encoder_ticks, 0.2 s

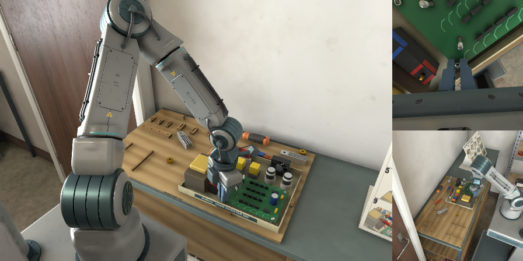R joints -32 43 -59 138 68 39 130, 377 -107 43, 0 0 -100, -52 -85 0, 7. Torso joints 555. Base. Camera -158 -390 702, 67 47 -57, 56 -83 -2
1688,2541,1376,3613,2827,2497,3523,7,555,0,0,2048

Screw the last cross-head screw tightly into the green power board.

1688,2543,1376,3611,2827,2497,3523,0,555,0,0,2048
